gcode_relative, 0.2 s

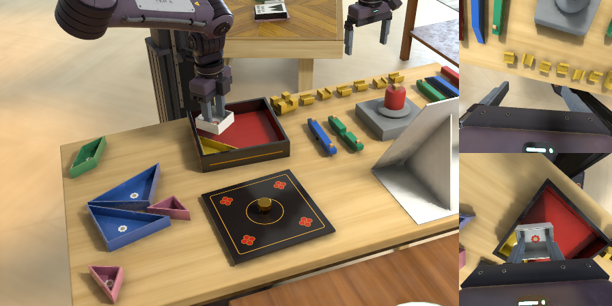R 254 -47 861, 1 0 -100, -51 86 -1, 43. L 204 449 904, 0 0 -100, 0 -100 0, 110. Base. Camera 1267 -450 1557, -74 32 -60, 44 90 -7

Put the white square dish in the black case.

T1 G91 G1 X-0.6 Y0.5 Z-1.8 A0.0 B0.0 C0.2 S47.5
